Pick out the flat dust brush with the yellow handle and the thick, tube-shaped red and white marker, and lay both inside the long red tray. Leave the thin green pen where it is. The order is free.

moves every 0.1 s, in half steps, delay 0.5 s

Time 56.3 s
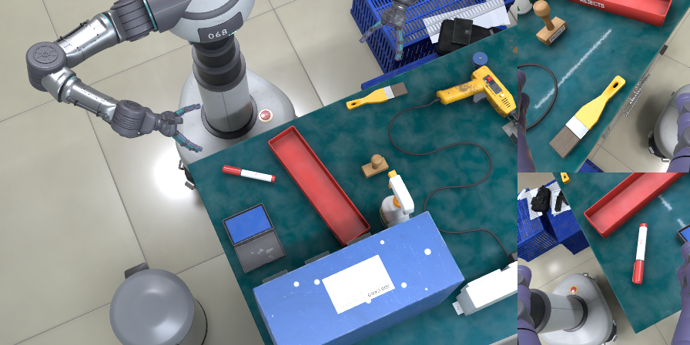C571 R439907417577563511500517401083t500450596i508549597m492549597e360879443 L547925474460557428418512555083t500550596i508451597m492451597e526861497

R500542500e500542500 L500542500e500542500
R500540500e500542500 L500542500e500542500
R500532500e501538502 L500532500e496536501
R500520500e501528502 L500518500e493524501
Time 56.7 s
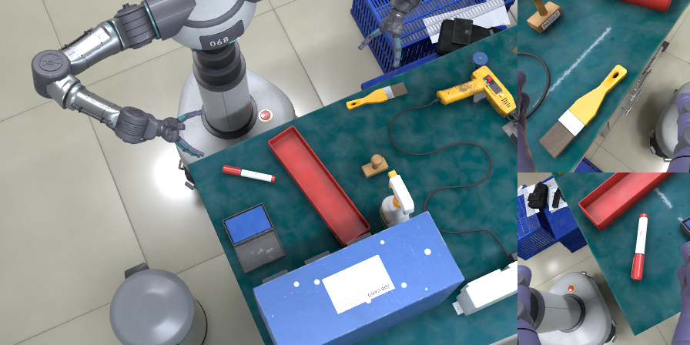C571 R439915417577563511500517401083t500450596i508549597m492549597e360886443 L547933474460557428418512555083t500550596i508451597m492451597e526868497

hold
hold
hold
hold
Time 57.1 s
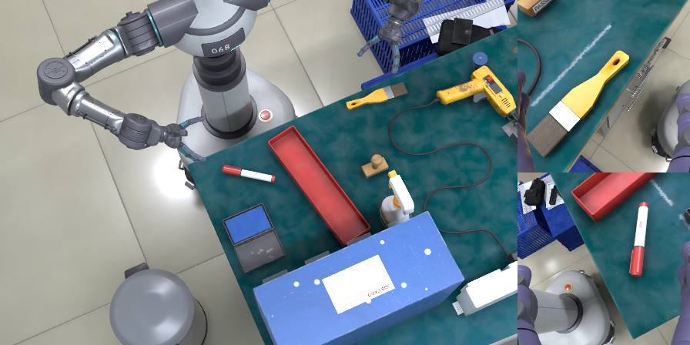C571 R439924417577563511500517401083t500450596i508549597m492549597e360895443 L547942474460558429418512555083t500550596i508451597m492451597e526877497

hold
L500508494503508497500t500497500i500503500m500503500
L501516489506518492500t500494500i500506500m500506500
L503520482510526487500t500491500i500509500m500509500
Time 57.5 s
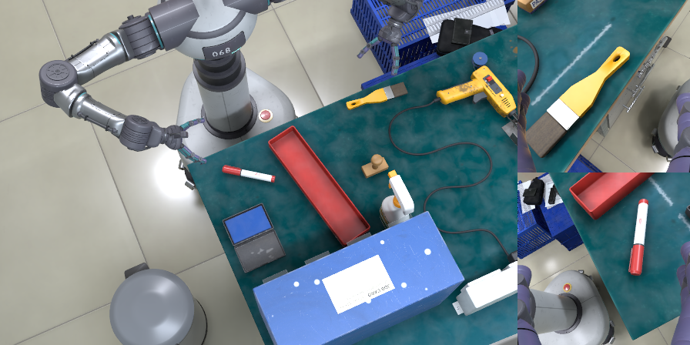C571 R439925417577563511500517401083t500450596i508549597m492549597e360899443 L547944474460558429418512555083t500550596i508451597m492451597e525880497

L503520479511530485500t500489500i500511500m500511500
L505522478512532487500t500490500i500511500m500511500
L505522478512532487500t500492500i500511500m500511500
L505520478513532484500t500494500i500510500m500510500
L505518478511530485500t500495500i500504500m500504500
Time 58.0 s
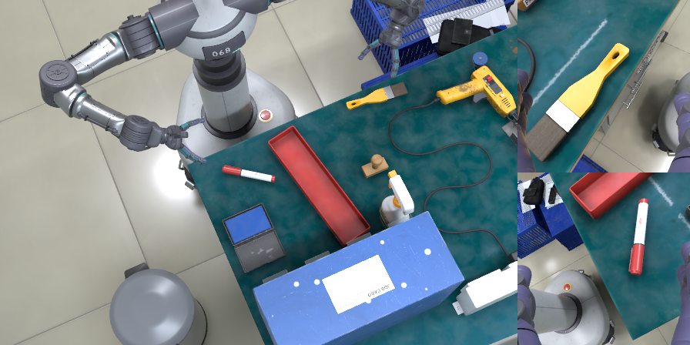C571 R439926417577563511500517401083t500450596i508549597m492549597e360899443 L548945473457560433422513561083t500547596i508454597m492454597e526882495

L506518479511528488500t500495500i500504500m500504500
L506516482511526488500t500501500i500504500m500504500
L506514485509522489500t500487499i500515498m500515498
L504512486506518492500t500501500i500501500m500501500
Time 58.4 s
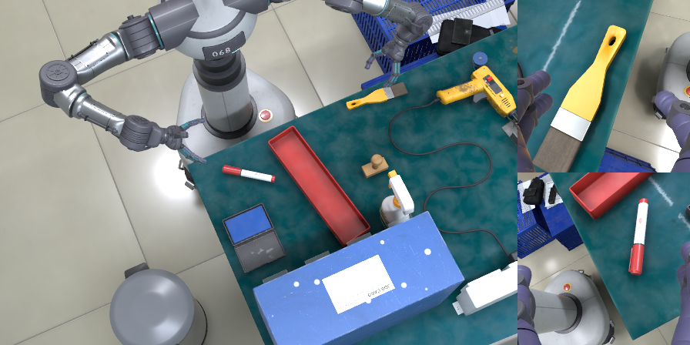C571 R439926417577563511500517401083t500450596i508549597m492549597e360899443 L548950468450570449440514578059t500536596i508466597m492466597e525886489

L502514490503512495500t500498500
L502516493502508496500t500500499i500495501m500495501
Lt500500499i500496500m500496500
hold
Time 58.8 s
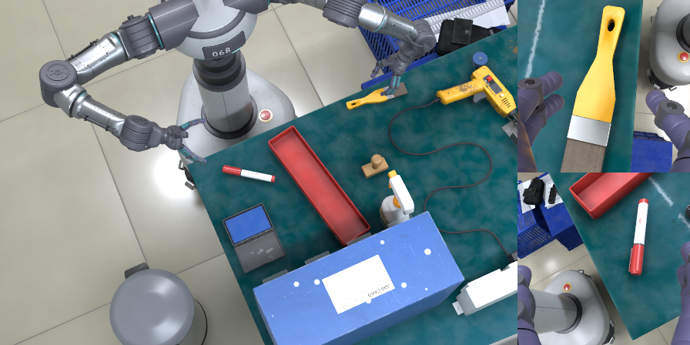C571 R439926417577563511500517401083t500450596i508549597m492549597e360899443 L550954464449579467459511591048t500531596i508472597m492472597e524891483

L500500500t500501500
hold
L500504500
L500518503
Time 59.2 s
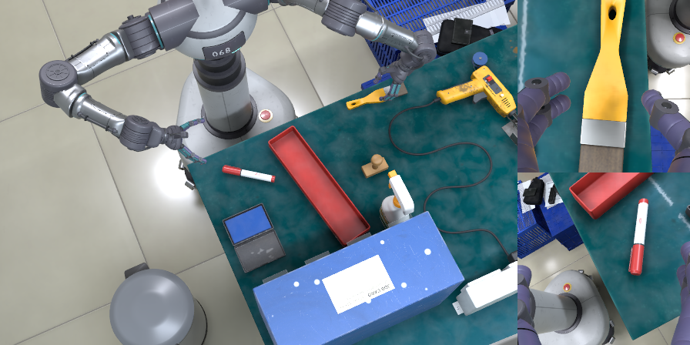C571 R439926417577563511500517401083t500450596i508549597m492549597e360899443 L550958462450583475470510595043t500528596i508475597m492475597e524895480

L501532504
L501532504
L500526503
hold
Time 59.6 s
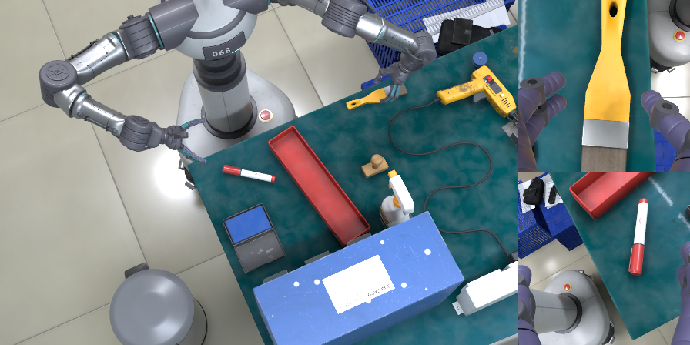C571 R439926417577563511500517401083t500450596i508549597m492549597e360899443 L550958461450583475470510595044t500528596i508473597m492473597e524895480

L500504500
hold
hold
Lt500496501i500503500m500503500
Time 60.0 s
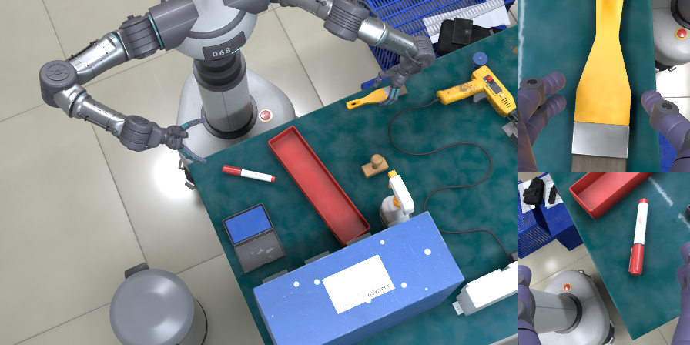C571 R439926417577563511500517401083t500450596i508549597m492549597e360899443 L551964462450583475470510595044t500528596i508473597m492473597e525898480

Lt500495501i500505500m500505500
Lt500495500
Lt500495500i500505500m500505500
Lt500495500i500505500m500505500
Li500505500m500505500
Li500505500m500505500
Li500505500m500505500
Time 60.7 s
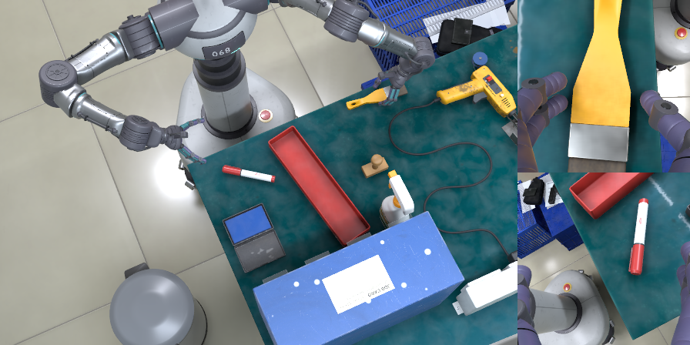C571 R439926417577563511500517401083t500450596i508549597m492549597e360899443 L551965462450583476470509595042t500527596i508474597m492474597e526900480

Li500505500m500506500
Lt500499500i500505500m500506500
Li500505500
Li500505500m500506500
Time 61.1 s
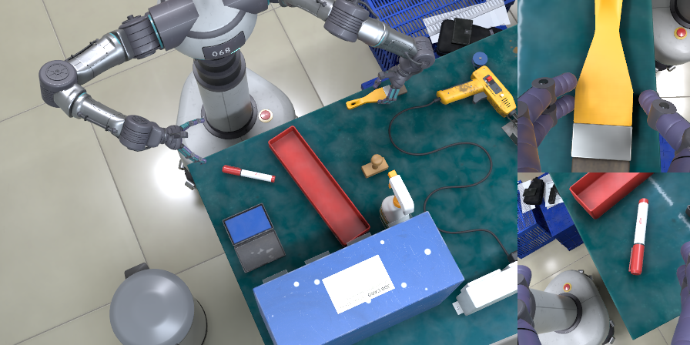C571 R439926417577563511500517401083t500450596i508549597m492549597e360899443 L551965462450583476470509595036t500527596i508480597m492479597e526900480

Li500505500m500506500
Li500501500m500507500
Lm500507499
L498504501t500499500m500507499
Lm500508499
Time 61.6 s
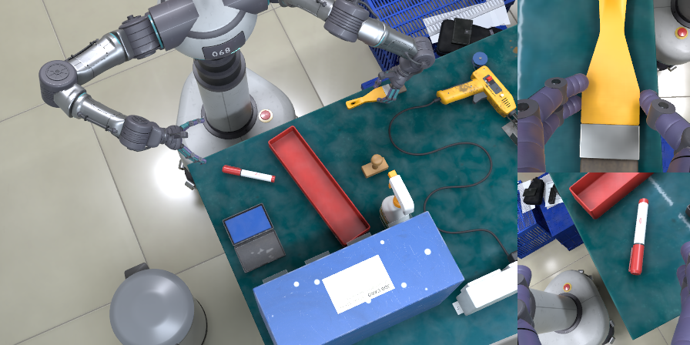C571 R439926417577563511500517401083t500450596i508549597m492549597e360899443 L551965462450583475470510595030t500527596i508487597m492483597e526899480

hold
hold
Lt500495499i500505498m500506498
Lt500486497i500511496m500512496
Lt500479494i500516493m500517493
Lt500479494i500517492m500518493
Li500518492m500518493
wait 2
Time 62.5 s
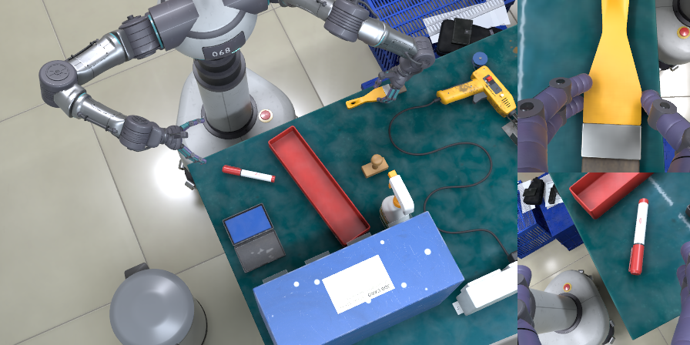C571 R439926417577563511500517401083t500450596i508549597m492549597e360899443 L551965462450583475470511595030t500527596i508488597m492484598e526899480

L494488500503494500500
L486472496503486500500
L477466491500476500500t500483496i500516493m500515495e476456502
L471470488500468500500t500486497i500514494m500512496
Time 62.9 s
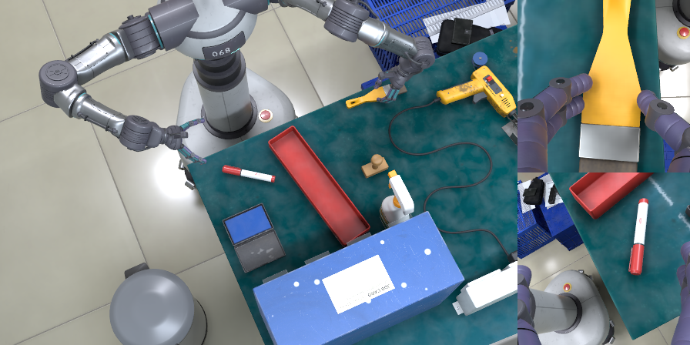C571 R439926417577563511500517401083t500450596i508549597m492549597e360899443 L551965462450583475470511595027t500525596i508488597m492485597e526899480

L470474486500464500500
L469478485500462500500
L466482484500462500500
L466484481500462500500
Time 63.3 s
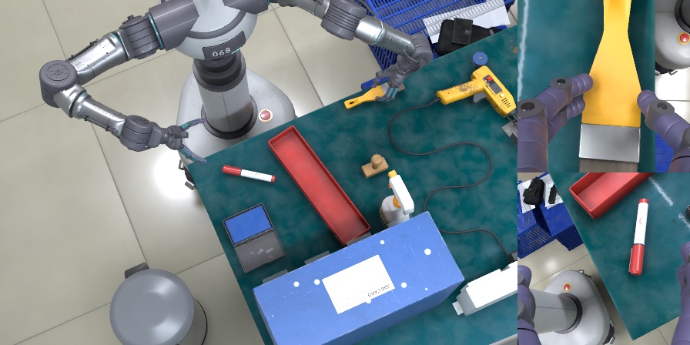C571 R439926417577563511500517401083t500450596i508549597m492549597e360899443 L549961461452583472463510592027t500525596i508488597m492486597e524896479

L466486479500462500500
L466488479498462501500
L466488479498462501500
L468488477500462500500
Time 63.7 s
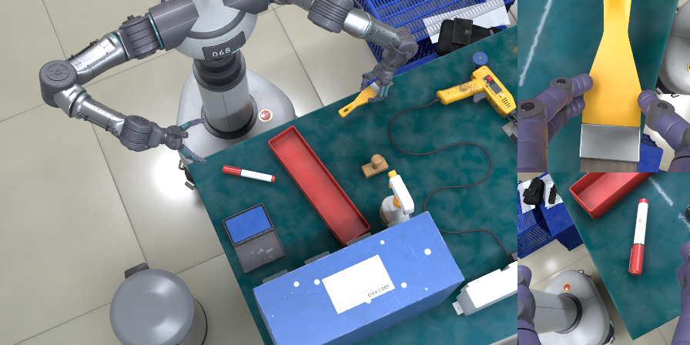C571 R439926417577563511500517401083t500450596i508549597m492549597e360899443 L541956457463583459437510577027t500525596i508488597m492485597e514885479

L468490475500462500500
L467490473500462500500e451480504
L467490470500462500500e460476515
L467492467500462500500e467476520
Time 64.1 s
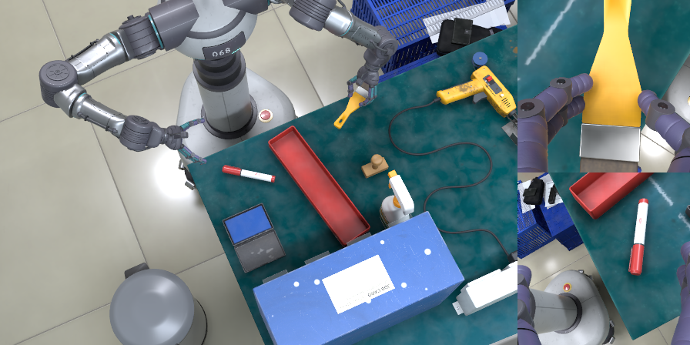C571 R439926417577563511500517401083t500450596i508549597m492549597e360899443 L535953453474583450419510558027t500525596i508488597m492485597e506881478

L468492465500462500500e469480519
L469492463500462500500e472484516
L470492458500462500500e478488514
L470494455498464501500e488492510
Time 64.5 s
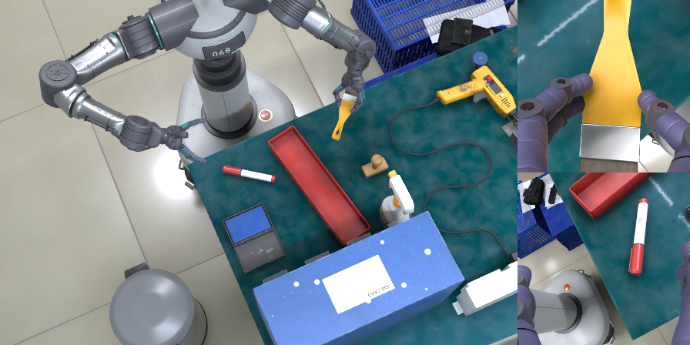C571 R439926417577563511500517401083t500450596i508549597m492549597e360899443 L528951447490583445406510532027t500525596i508488597m492485597e494877477

L475494455498468501500e500494506
L480498457503470500500e533494509
L482498450500472500500e591500518
L483492430496468498500e587520498
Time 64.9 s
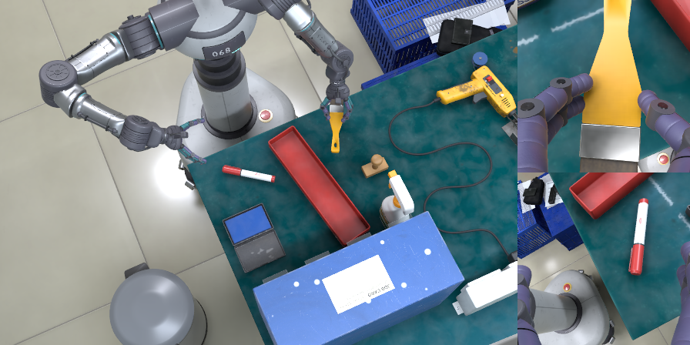C571 R439926417577563511500517401083t500450596i508549597m492549597e360899443 L521950439506583445401510504027t500525596i508488597m492485597e487873481

L485492416499464498500e543540467
L487500404502468499500e515558443
L495504397500474500500e506572435
L504506402500482500500t500484497i500516493m500513496e502580441
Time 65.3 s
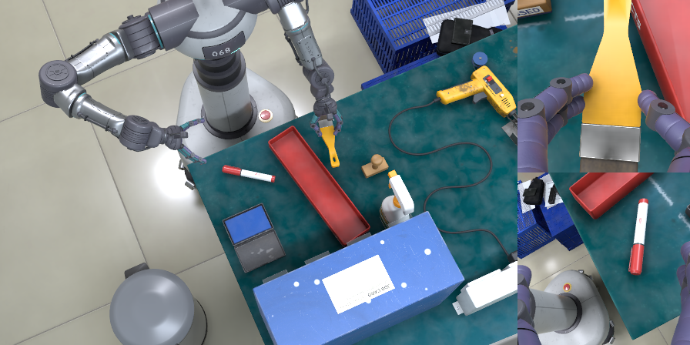C571 R439926417577563511500517401083t500450596i508549597m492549597e360899443 L516949429519583448402510480027t500525596i508488597m492485597e489871483

L510508416500488500500t500482496i500517492m500515495e499584449
L512508430t500480495i500519491m500516494
L513508444497498500500i500518491
L512512461t500485497i500514494m500511496
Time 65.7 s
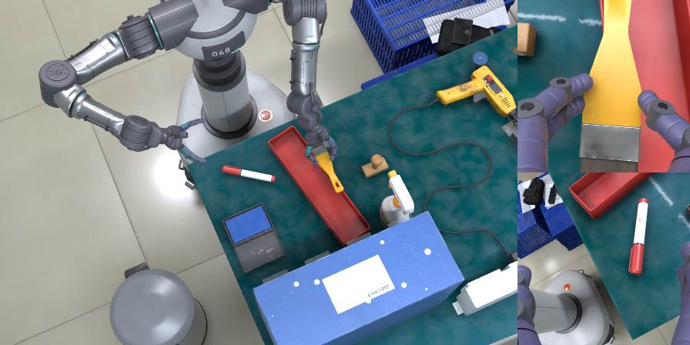C571 R439926417577563511500517401083t500450596i508549597m492549597e360899443 L513948410531583454410510457027t500525596i508488597m492485597e501879477

L508512478
L504506489
hold
hold
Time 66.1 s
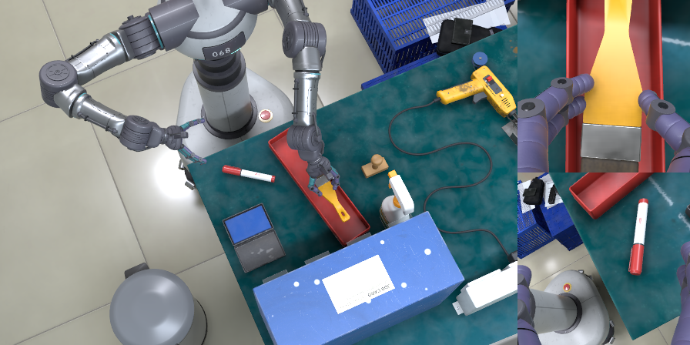C571 R439926417577563511500517401083t500450596i508549597m492549597e360899443 L515951393534583457413510451027t500526596i508489597m492486597e501897466

hold
hold
L501516502
L505534503
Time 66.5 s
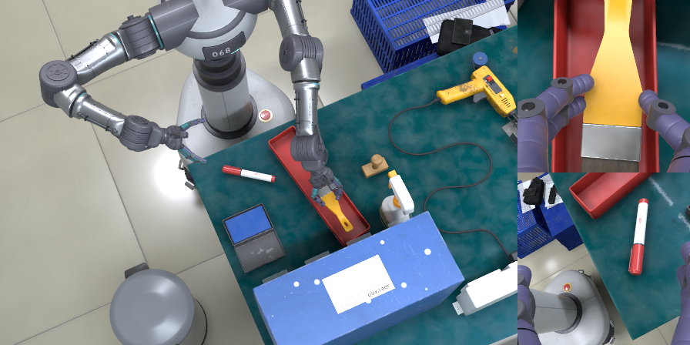C571 R439926417577563511500517401083t500450596i508549597m492549597e360899443 L516953389534583456414510451027t500526596i508489597m492486597e499907462

L505540503
L501534502
L500526500
L500520500
hold
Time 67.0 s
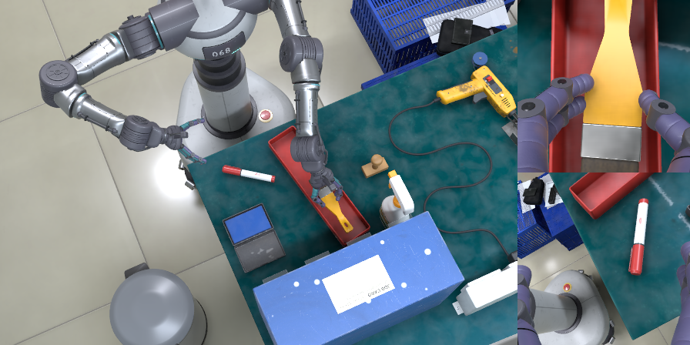C571 R439926417577563511500517401083t500450596i508549597m492549597e360899443 L517955389534583456414509451027t500526596i508489597m492486597e499907462

hold
L500500500
hold
Lt500489498i500511495m500508497
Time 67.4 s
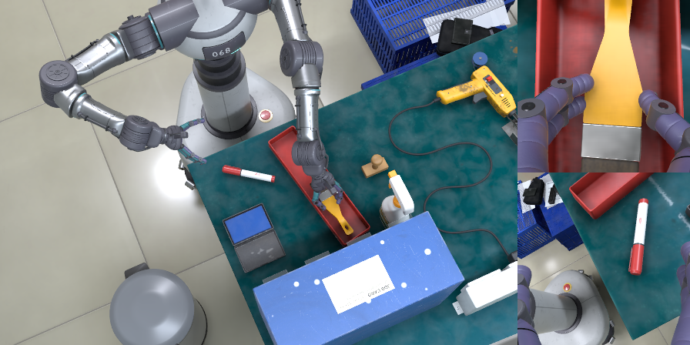C571 R439926417577563511500517401083t500450596i508549597m492549597e360899443 L517962389534583456414509450027t500526596i508489597m492486597e499911462

Lt500496500i500504499m500503500
Lt500501500i500499500m500499500
hold
Lt500501500i500499500
Lt500502500i500498500m500499500
Lt500503500m500498500
Li500498500
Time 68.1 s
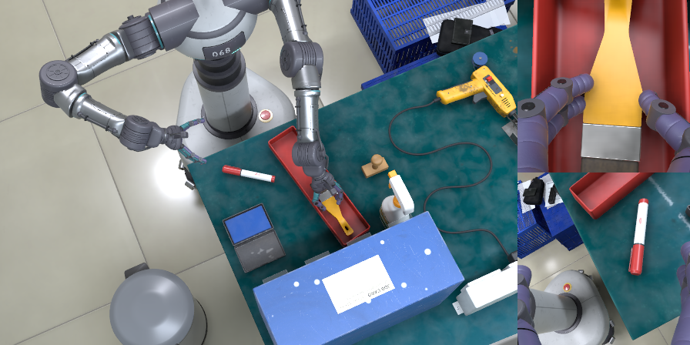C571 R439926417577563511500517401083t500450596i508549597m492549597e360899443 L517963389534583456414509451028t500526596i508488597m492485597e499912461

Lm500497499
Lt500503499
L498496501t500504499m500496499
L498476501
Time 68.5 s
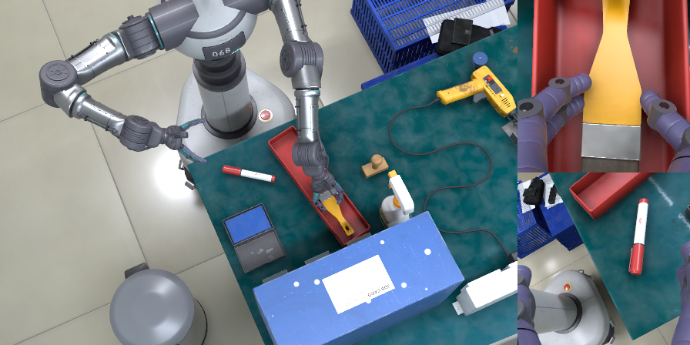C571 R439926417577563511500517401083t500450596i508549597m492549597e360899443 L517963389534583456414509451030t500527596i508487597m492485598e499912461

L500456500m500495500
L501450502t500501500i500498499
L501454502t500497500i500495499m500496500
L500472500i500493499
L500490500t500495500i500494500m500498500
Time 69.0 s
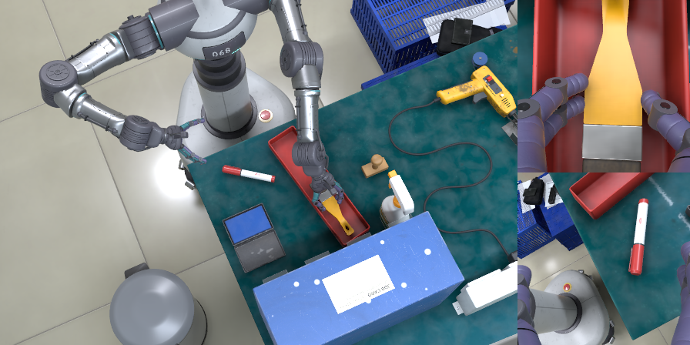C571 R439926417577563511500517401083t500450596i508549597m492549597e360899443 L517963389534583456414509451031t500528596i508486597m492485597e499912462

hold
Lt500496500
R503502500498500501500t500502500i500499500m500499500 L503494503t500501500i500495500m500496500
R517518496495504507500t500505500i500495500m500495500 L509474516t500505500i500492500m500493500
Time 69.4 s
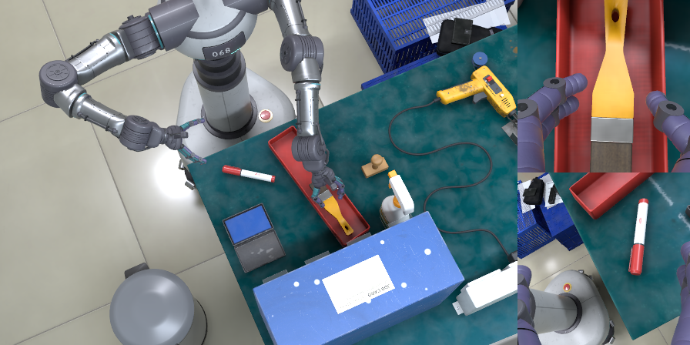C571 R439926417577563511500517401083t500450596i508549597m492549597e360899443 L517953389534583456414510451037t500530595i508484597m492480597e499906463

R535538492489510512500t500508500i500492500m500492500 L518452534t500510500i500489500m500490500
R551552489483514517500t500510500i500490500m500490500 L529446556t500512500i500488500m500488500e537416547
R561558485481514521500t500511500i500489500m500489500 L536450574t500512500i500488500m500487500e543414561
R567556483480516522500t500509500i500489500m500489500 L538460580t500512500i500488500m500487500e538424567
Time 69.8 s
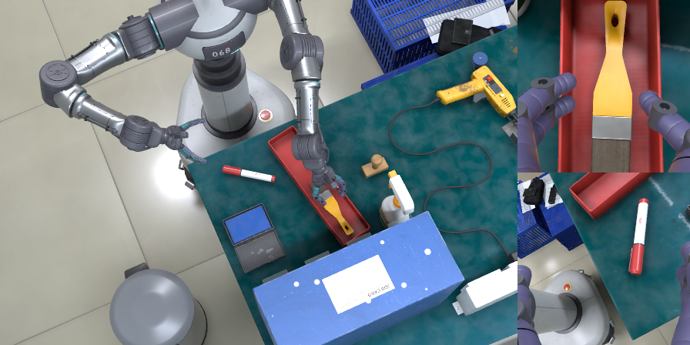C571 R439926417577563511500517401083t500450596i508549597m492549597e360899443 L517952389534583456414509451036t500526595i508479597m492478597e499906463

R564552483478516524500t500507500i500489500m500489500 L537470578t500512501i500488500m500488500e530440564
R558550485481514521500t500505500i500489500m500489500 L531476568t500510501i500489500m500489500e525456558
R552550487484512519500t500505500i500489500m500489500 L528482558t500506500e520468549
R536550490488510513500t500506500i500496500m500496500 L522486544e515478537
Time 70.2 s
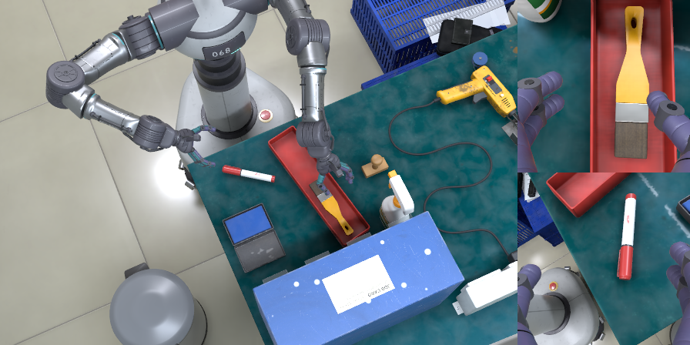C571 R448935414570571499491507401069t500459596i508540597m492540597e372891438 L522942398534583456414509450057t500535596i508467597m492468597e507888472

R519548495492506506500t500507500i500495500m500495500 L516490534502498499500i500499500e510486528
R509538498497502503500t500508500 L507494518e506494516
R503528500t500501499i500495499m500495499 L502498506e501498504
R500516500t500515496i500485496m500485496
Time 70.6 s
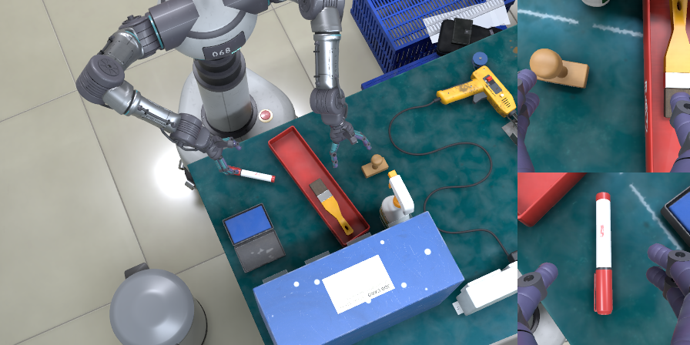C571 R460945411558580483482492402051t500467596i508529597m492529597e392881437 L529936413534583455414509451082t500548597i508455597m492454597e511879483

Rt500502500i500499500m500499500
Rt500509498i500495499m500495499
Rt500497501i500506501m500506501
R501502502
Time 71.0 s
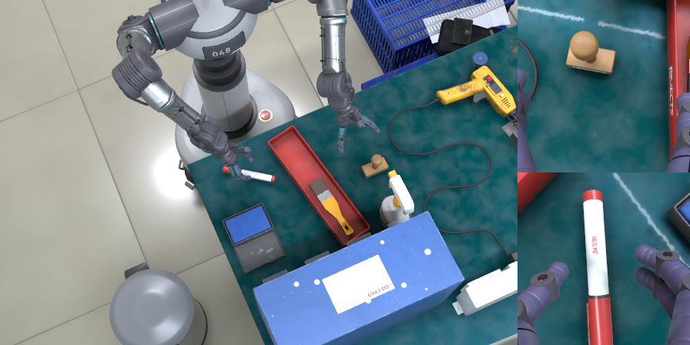C571 R465955409552582476478485404037t500474597i508523597m492523597e410879439 L532934420535583456414510450083t500550596i508451597m492451597e514876489

R500518503i500505501m500505501
R498534501
R498534501
R498524501
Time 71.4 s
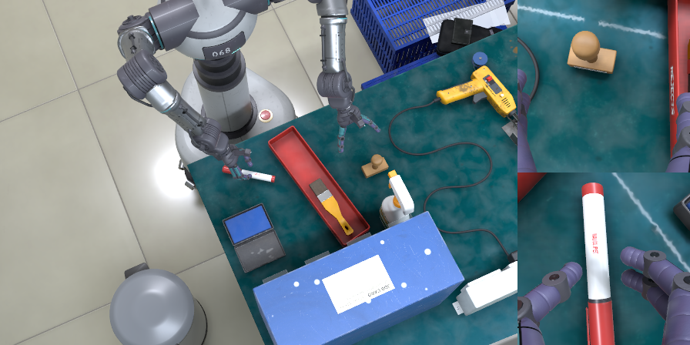C571 R465958409552582476478485404024t500481595i508516596m492516596e412880438 L533934420535583456414510450083t500550596i508451597m492451597e514876489

R500512500
R500504500
hold
hold
